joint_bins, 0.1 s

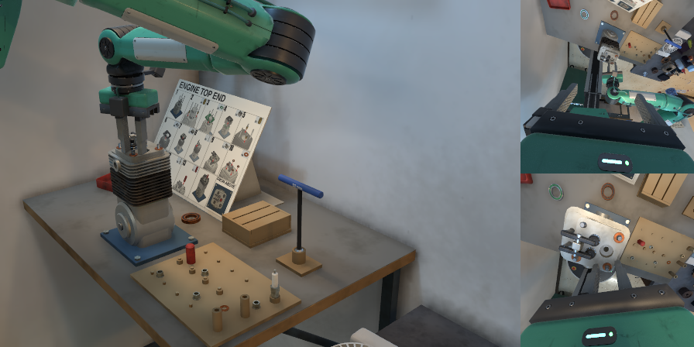R joints 60 39 -94 129 57 -87 -105, 362 -121 232, 0 0 -100, 27 -96 0, 29. L joints 112 -3 -119 50 -27 103 -135, 604 -61 558, -55 -7 -83, -1 -100 9, 110. Torso joints 822. Base. Camera -347 -987 610, 74 56 -38, 60 -80 -1

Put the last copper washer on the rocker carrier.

131 130 131 132 133 125 129 60 128 128 128 128 128 128 128 255 128 128 128 128
